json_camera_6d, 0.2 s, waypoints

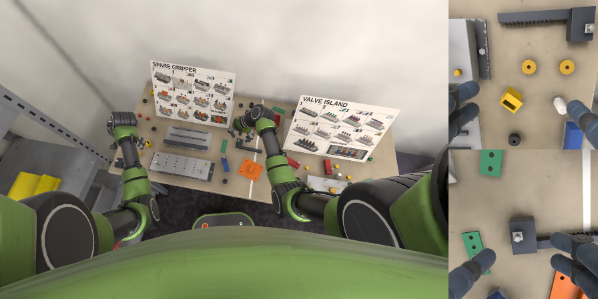R 82 -62 990, 0 40 92, 97 23 -10, 51, tips 0 -35 145, 12 33 146, -12 33 146. L -434 -31 925, 0 40 92, -96 -25 11, 83, tips 0 51 146, 12 -49 147, -12 -50 147. Base. Head -4 67. Camera 965, 0 -39 -92
{"right": {"position": [0.082, -0.062, 0.990], "rotation": [0.247, -0.889, 0.385, 0.969, 0.226, -0.101], "gripper": 0.051, "thumb": [0.000, -0.035, 0.145], "index": [0.012, 0.033, 0.146], "middle": [-0.012, 0.033, 0.146]}, "left": {"position": [-0.434, -0.031, 0.925], "rotation": [-0.271, 0.884, -0.380, -0.963, -0.248, 0.109], "gripper": 0.083, "thumb": [0.000, 0.051, 0.146], "index": [0.012, -0.049, 0.147], "middle": [-0.012, -0.050, 0.147]}, "base": [0.000, 0.000, 0.000], "head": [-0.072, 1.164]}

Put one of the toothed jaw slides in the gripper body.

{"right": {"position": [0.082, -0.062, 0.990], "rotation": [0.247, -0.890, 0.384, 0.969, 0.227, -0.097], "gripper": 0.052, "thumb": [0.000, -0.035, 0.145], "index": [0.012, 0.033, 0.146], "middle": [-0.012, 0.034, 0.146]}, "left": {"position": [-0.434, -0.031, 0.925], "rotation": [-0.271, 0.884, -0.380, -0.963, -0.248, 0.110], "gripper": 0.084, "thumb": [0.000, 0.052, 0.146], "index": [0.012, -0.050, 0.147], "middle": [-0.012, -0.050, 0.147]}, "base": [0.000, 0.000, 0.000], "head": [-0.072, 1.164]}
